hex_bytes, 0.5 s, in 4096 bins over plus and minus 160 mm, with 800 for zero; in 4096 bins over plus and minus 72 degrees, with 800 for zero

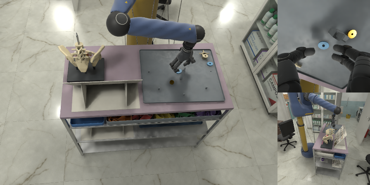R 359 1227 929, 0 100 0, -86 0 -52, 49, tips 0 -36 160, 15 36 161, -15 35 161. Base. Camera 2159, 5 86 51, 100 -6 0

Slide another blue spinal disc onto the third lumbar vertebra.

7FA7E2A1F800800800ABF800800800800800800800800800800800800
